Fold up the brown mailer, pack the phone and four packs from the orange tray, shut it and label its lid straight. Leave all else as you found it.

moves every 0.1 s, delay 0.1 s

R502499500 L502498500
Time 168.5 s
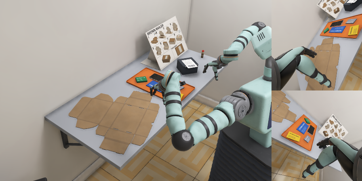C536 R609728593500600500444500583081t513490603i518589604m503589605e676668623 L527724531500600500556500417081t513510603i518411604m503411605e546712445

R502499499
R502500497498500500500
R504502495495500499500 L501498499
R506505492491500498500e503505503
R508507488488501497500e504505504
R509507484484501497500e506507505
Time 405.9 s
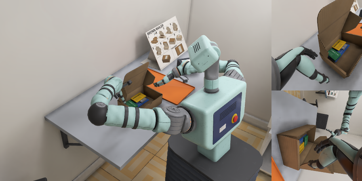C536 R531745596431561540443489419035t512515604i518563605m504563605e645724610 L477739549539592507551485415070t512502605i518419606m503419605e461683452

hold
hold
hold
R501498500 L501499501
R502498500
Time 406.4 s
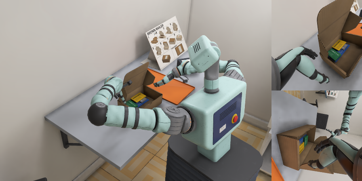C536 R531745596431561540443489419035t512515604i518563605m504563605e645724610 L477739549538592508551486415070t512502605i518419606m503419605e461683452

L501498500
hold
hold
hold
R503499508498498501500t500498500i500502500m500502500
R503499517496496502500t500502500i500499500m500498500 L502499499
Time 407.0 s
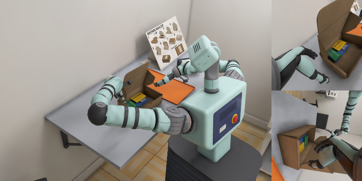C536 R532745597431561539444488418035t512515604i518563605m504563605e645724610 L477739549538592508551486415070t512502605i518419606m503419605e461683453

R494501522497496502500t501506500i500496500m500498500 L505499500
R484505522498497501500t500502500i500498500 L508499501500501500500
R480509516499500500500t500504500i500495500m500495500 L510500502e500497506
R481509507501502499500t500504500i500495500m500496500 L512500502
R486505496502503499500i500495500m500501500 L514500503
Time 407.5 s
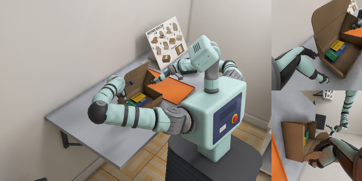C536 R524749607429562533447484417026t513520604i518558605m504559605e639726611 L481740550538592507550486415070t512502605i518419606m503419605e461682455

R492501488502503498500t500506500i500495500 L514500504
R494499487503504497500t500504500i500495500 L513500504
R494498490503505497500t500504500i500495500 L511499504
R495498493502504498500t500504500i500496500 L508499504
R497498496502503499500t500508497i500495498m500497499e494500501 L505499503i501500500
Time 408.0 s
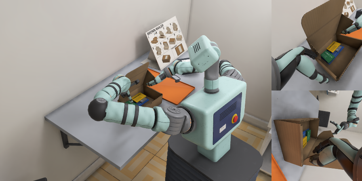C536 R520750603434563541441490420020t513525605i518551605m504562605e634726612 L487740552538592507550486415071t512502605i517419605m503419605e461682458

R499498497t502521492i499488495m500492498
Rt504531484i499481490m500488496
R501498498t504529483i499483490m500489496 Li502500500
Rt503526485i499481490m500492498
Ri499479489
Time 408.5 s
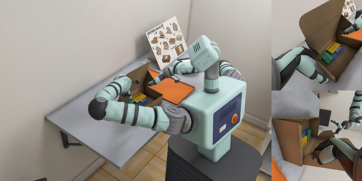C536 R519750602435563543439491421000t514537601i517546603m504550601e633726613 L487740553538592507550486415070t512502605i518420606m503419605e461682459

Rt503525486i499478488m500497500
Rt503526485i498476487m500496499
Rt503527484i498475487
Li501499499
hold
Rt503528483i498475485m500496498
R501500499502500502500 L503500498i500499500
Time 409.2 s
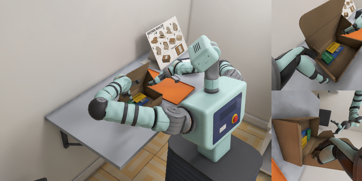C536 R519750602435563543439491421000t514537602i518546605m504547602e633726612 L488740553539592507550486415070t512502605i518420605m503419605e461682460

R502502498504499504500 L505502497
R503504497506499506500 L505504496
R503505496507500508500 L505505495
R504506496509500509500 L506507494
R504508496510500510500 L505508494
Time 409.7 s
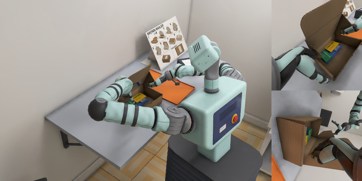C536 R520752602430554547441492420000t514537602i518546605m503547602e636731610 L489743552539592507550486415071t512502605i518419605m503419605e461683459

R505508497509500509500 L504507494
R505507499508500508500 L502504494i500500501
R504505500506500507500 L496493492
R504504501505501505500 L490479491500500501500
R503505500506501506500 L490465497500501503500i501500500
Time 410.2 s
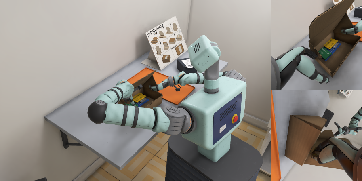C536 R522755601423534553442495419000t514537602i518545605m503547602e641741604 L490745548539592507551486415071t512502605i517419606m503419605e461684456

R502506499507500507500 L493456503500501505500
R502506499506500506500 L496452509501501506500
R502504499504500504500 L500451513501502508500i499500500
L507455520501502509500
Rt504527483i498474484 L515462526501502510500e508477533
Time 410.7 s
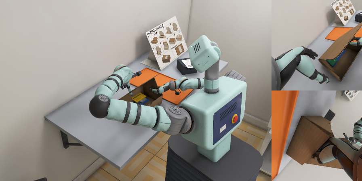C536 R523758601420520556442497419000t513537602i518545605m503547602e644747599 L486722551529595508550492414071t512502605i518419606m503419605e463675456

L524476532501502512500
L532489536501502512500
L535497537502502512500
R501499500 L536501537502502511500
L537502536502503511500
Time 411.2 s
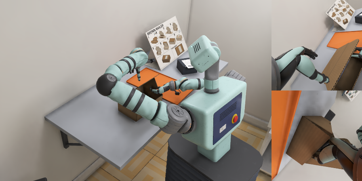C536 R523758601420520556442497419000t513537602i517545605m503547602e644748599 L498711569509599509547503412071t512502605i517419606m503419605e470664479

L536502536502503511500
L533504534502502511500
L530508530502502510500
L520514519
Rt504527484m501495497 L509517508502501502500
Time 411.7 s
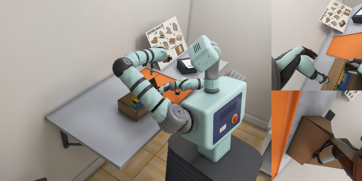C536 R523758601420520556442497419000t513537602i517545605m503547602e644748599 L517714588489599510541514410071t512502605i517419606m503419605e485661505

L502511501
hold
hold
hold
hold
hold
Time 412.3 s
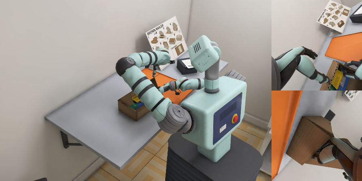C536 R523758601420520556442497419000t513536602i517545605m504547602e644747599 L519719591487598512540516410070t512502605i517419606m503419605e486663508

L499499498t501500500
hold
L499499498
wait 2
R500500499 L503501498500499500500t500501500
R500501500 L506504498
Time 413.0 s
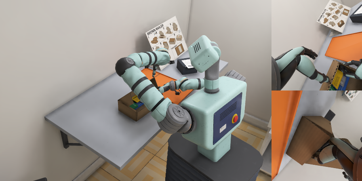C536 R523758601420520556442497419000t513536602i517545605m504547602e644747599 L519719591487598512540516410070t513502605i517419606m503419605e486664508

L508507495499500499500
Rt506527484i498474483m500495498 L509511492
L508515491499500499500
L507516492t502503499
L505511495t502504499
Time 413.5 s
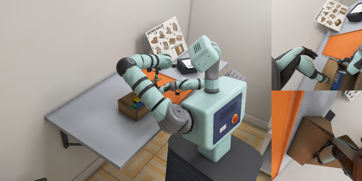C536 R523759601420520556442497419000t512536602i518545605m504547602e644747599 L523725588489599510541514410067t511499605i517419606m503419605e487665510

Lt503505499
Lt503507499
Lt504507499
L501501499t504507499
L502508497500500499500t504507499
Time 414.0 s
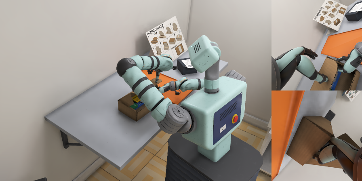C536 R523759601420520556442497419000t512536602i518545605m504547602e644747599 L523727587489599510541514410068t511500604i517419606m503419605e487665510

Rt507526485i498473483 L503515496499499499500t504507499
L501518498498499498500
L499519501498500497500
L496519503498500497500
L494518505499500498500t501501501
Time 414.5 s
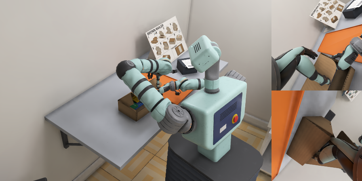C536 R523759601420520556442497419000t512536602i517545605m504547602e644747599 L524736587493600506542509410075t514506603i517419606m503419605e486670512

L493513505504500504500t501499501
L493509505508500509500t500496501i501501500
L493508506t498491502i500503501m500502500
L492508506501500500500t498488502i500504501m500503500
L494505504t498489502i500502500m500502500
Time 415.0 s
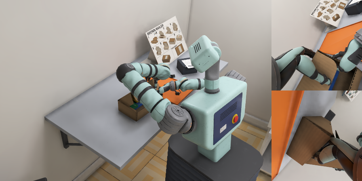C536 R523758602420520556442497419000t512536602i517545605m504547602e644747599 L520742590487598512541516410074t515507604i518420606m503420605e486675515

Li500502500
Rt508527484i498473482 L502496498502500502500t499493501i500503500e503496501
L504492495503500503500e503491499
L504493496i500504501m500501500
L501497498501500501500
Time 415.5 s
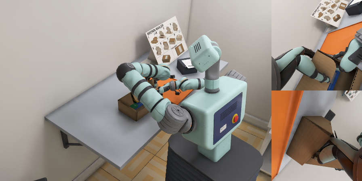C536 R523758602420520556442497419000t513536602i518545604m504547602e644747599 L521741590485598514541519411069t514502605i517421606m503422605e486674514

hold
Li500503500m500501500
R500499499
Lt499494501
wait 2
R500499499 Lt499494500
hold
Li500503500
R500499499 Li500504500m500501500
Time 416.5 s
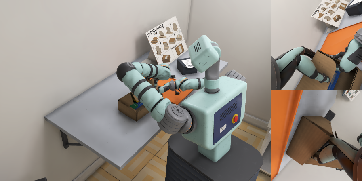C536 R523758602420520556442497419000t513536603i518545604m504547602e644747599 L521741590485598514541519411067t514502605i517422606m503423605e486674514

Rt507525486i498474483 Lt499494501m500502500
Rt503513495i499487494m500498499 L500497499t499493501
Rt499500500i500501500m500501500 L500495498498500498500t499494500i501502500
R502497498t500499500 L500495498t499497500
R506495497500499500500t500499500i499501500m500502500 Li501500500m500499500
R511492492t501498500i499501500m500502500 Lt499499500
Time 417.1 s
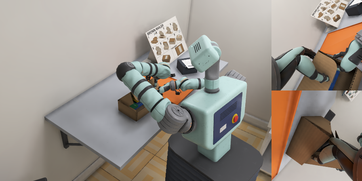C536 R524758601420520556442497419001t513534603i518547605m504549602e644747599 L521739589487598512541517410064t514500605i518423606m503425605e486673514

R516491486500498500500t500497500i500502500m500503500 Li500499500
R521492481499497500500t500497500i500502499m500503500 L500498498t499499500m500499500
R525494479499496501500m500501500 Lt498498500
R527496489498491501500t500496501i500503500m500500501
R528496507496486500500t500496501i500502501m499504503 Lt498499500i500499500
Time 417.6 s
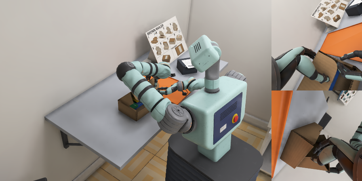C536 R535755593416521551447495415007t513531603i518550604m504552602e654744597 L521739589487598512541517410066t514501604i518422606m503423605e486673514

R525496525494486498500t500500502i500497501m499500503
R519495535492488497500t500502501m500498502
R507494533491492493500m500495500 Lt498501500i500498500m500496500
R498499495501501500500t500503499i500498499m500499499 L500498498
Rt500505499i500497499m500499499
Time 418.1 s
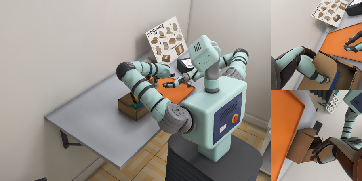C536 R543753605410529531464487408006t513530605i518548606m503551605e654705609 L521739590487598512541517410070t514503604i518420606m503421605e486673514

Rt500504499 Lt498499501
Rt500503499m500499500 Lt497499501
hold
Rt499496501i500502501m500498501 Lt497498500
hold
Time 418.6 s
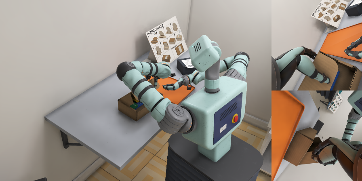C536 R543754601410525535462489408001t513535603i518546605m503550605e656710608 L521739589487598512541517410072t513504605i518419606m503420605e486672514

R498497504498500498500m500498500 L499500499t497497500
R496496513494499494500 L498501500t498497500
R495496518492498492500 L497501500
R494497520492498492500 Lt499497500
R489496521491500490500
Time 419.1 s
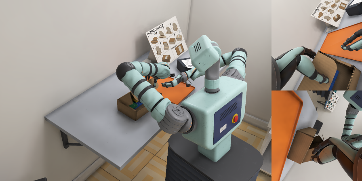C536 R542753607412536530463484409004t512531605i518547606m503548605e652704610 L520739590487598512541517410070t512502605i518419606m503420605e486673514

R483495522490501488500
R480495523489502487500
R478496523489503486500 Lt500498500
R478496522489503486500
R479497520488502486500
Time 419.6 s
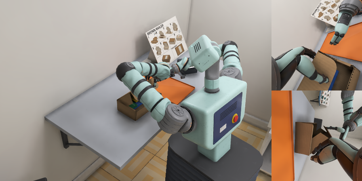C536 R531753621425563521455474415004t512531605i518547606m503548605e633693616 L520739590487598512541517410070t512502604i518419606m503420605e486673514

R479498517488502486500
R479499514489503487500
R477500511489503487500 Lt500499501
R475502509489503486500
R474504504489502486500 Lt501499501
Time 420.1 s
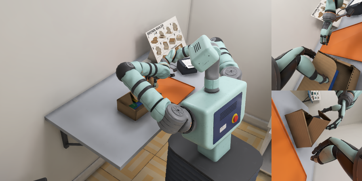C536 R520754629442581507445468422004t512531605i518547606m503548605e616689616 L520739590487598512541517410070t512502605i518419606m503420605e486673514

R473507499489502487500
R473508495489503487500 Lt501498500
R473509492489503487500
R473510488490502488500
R474510485491502489500 Lt500498500
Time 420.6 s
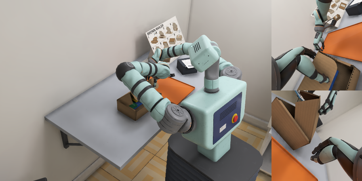C536 R506759627465593489434468432004t512531605i518547606m503548605e590695611 L520739590487598512541517410071t513502605i518419606m503420605e486673514

R473510476494502493500
R473510467
R477508468
R483505474
R490502483
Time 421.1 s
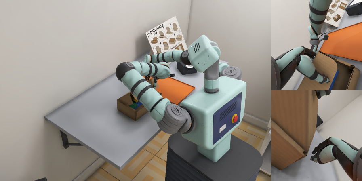C536 R492765614473595483430469435004t512531605i518547606m503548605e575703602 L520739590487598512541517410071t513502604i518419606m503420605e486673514

hold
R501499498500500500500
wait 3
R501498498
R501497497
hold
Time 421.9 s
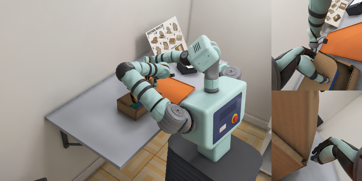C536 R490766611473595483430469435004t512531605i518547606m503548605e574703601 L520739590487598512541517410071t513502604i518419606m503420605e486673514

hold
R506499497e502496501
R511499494 Lt499497500
R511498492
R508497493 L500500500
